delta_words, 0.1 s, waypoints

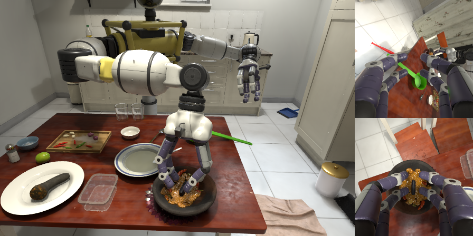R 20 495 528, -11 94 -33, -94 0 33, 32, tips 30 -29 234, 29 29 235, -29 29 235, -29 -29 235. L 389 386 1058, -18 51 -84, -49 -79 -37, 40, tips 29 32 234, 29 -33 235, -29 -33 234, -29 33 234. Camera 604, 1 45 89, 100 -1 0

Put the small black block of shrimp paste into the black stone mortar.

R left 30 up 60 away 40 cw 1t500500501i500500500m500501500r500500500 L right 0 tipaway 0t500500500i500500500m500500500r500500500
